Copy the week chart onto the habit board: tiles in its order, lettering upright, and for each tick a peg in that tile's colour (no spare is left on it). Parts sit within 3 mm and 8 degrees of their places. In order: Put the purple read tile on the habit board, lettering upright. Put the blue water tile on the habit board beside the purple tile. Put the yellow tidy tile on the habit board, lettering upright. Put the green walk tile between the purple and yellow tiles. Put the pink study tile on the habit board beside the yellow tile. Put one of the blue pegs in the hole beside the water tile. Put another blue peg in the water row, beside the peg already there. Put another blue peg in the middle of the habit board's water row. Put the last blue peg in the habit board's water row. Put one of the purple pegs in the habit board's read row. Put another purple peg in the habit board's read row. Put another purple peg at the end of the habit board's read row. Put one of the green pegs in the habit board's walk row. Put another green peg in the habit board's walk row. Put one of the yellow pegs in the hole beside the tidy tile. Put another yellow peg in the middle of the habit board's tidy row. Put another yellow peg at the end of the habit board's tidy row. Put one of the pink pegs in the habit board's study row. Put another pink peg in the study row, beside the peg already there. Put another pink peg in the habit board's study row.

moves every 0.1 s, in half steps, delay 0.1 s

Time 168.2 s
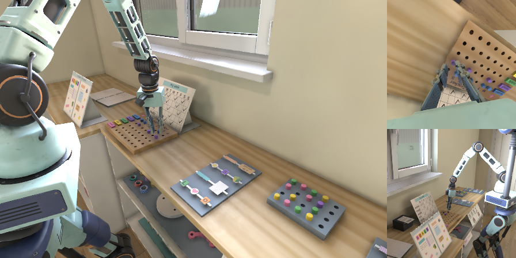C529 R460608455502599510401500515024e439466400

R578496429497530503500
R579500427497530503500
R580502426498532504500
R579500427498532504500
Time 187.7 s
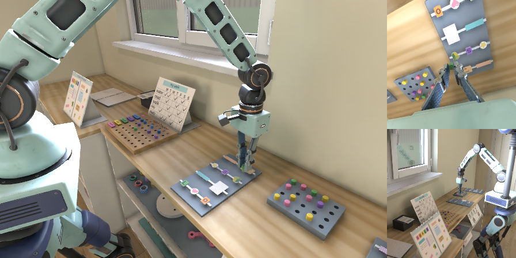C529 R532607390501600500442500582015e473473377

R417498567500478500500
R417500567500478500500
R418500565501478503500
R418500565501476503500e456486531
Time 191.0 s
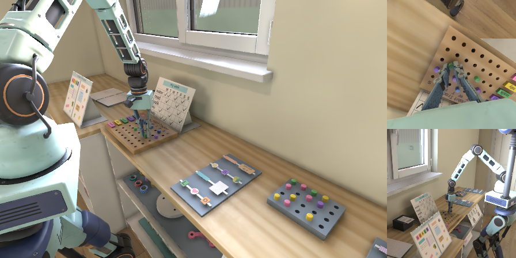C529 R445618459500600500400500509015e431475412

R500514500
hold
hold
R500502500500500500514
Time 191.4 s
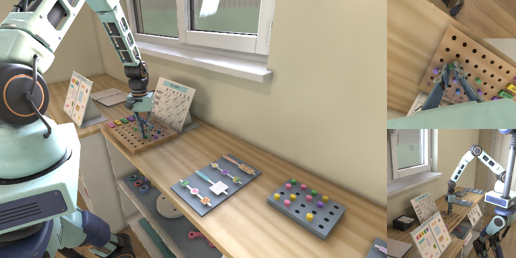C529 R445619460500600500400500509015e431476413

R500502500500500500509
hold
hold
R500500500
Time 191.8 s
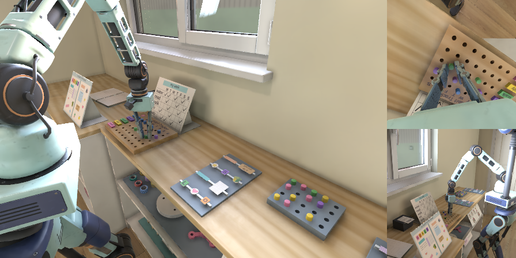C529 R445619460500600500400500509023e431476413

R500484500
R503464499500502500500
R511446490500506500500e490464472
R525442478498512499500
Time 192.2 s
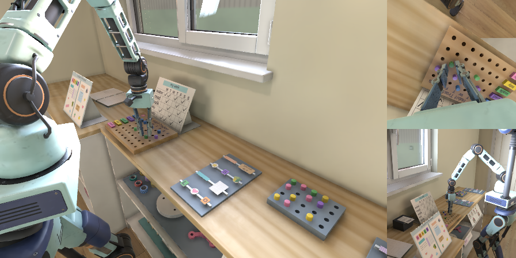C529 R447612459501600500401500511024e430471409

R544462464499524502500
R563486451499532502500
R569498445500534500500
R569500445500536500500
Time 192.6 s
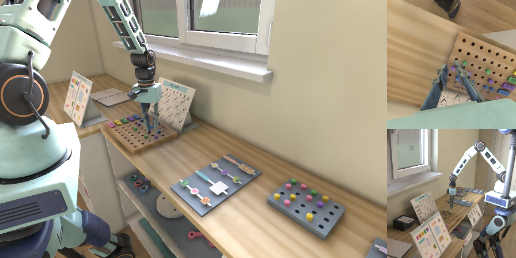C529 R459607449500600500405500532024e434466402

R570500443500536500500
R570500443498536499500
R568500444498536499500
R570500443500536500500
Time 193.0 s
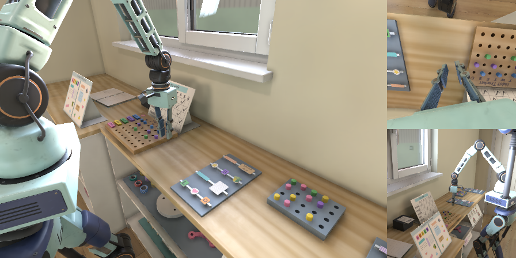C529 R474607436500600500418500557024e441465398

R570500443500536500500
R570500443500536500500
R568500444500536500500
R570500443498536499500
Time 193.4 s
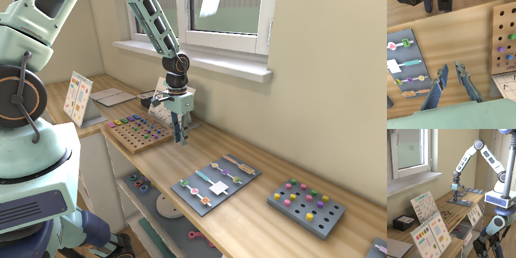C529 R489607424500600501437500578024e449465393

R570500443498534499500
R570500443500534500500
R570500443500536500500
R569500445500536500500e528512490
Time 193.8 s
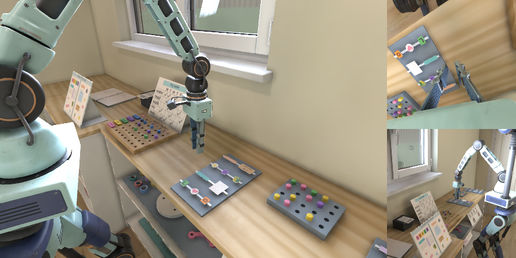C529 R504607411500600500460500592024e456466389

R570500443500536500500
R568498444500536500500
R570500443499536497500
R570500443499534497500
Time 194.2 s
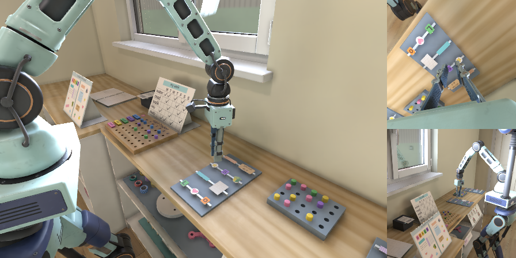C529 R520607398500600500487500599024e464470386

R570500443500536500500
R568500442500536500500
R568500444500536500500
R568500444501536498500
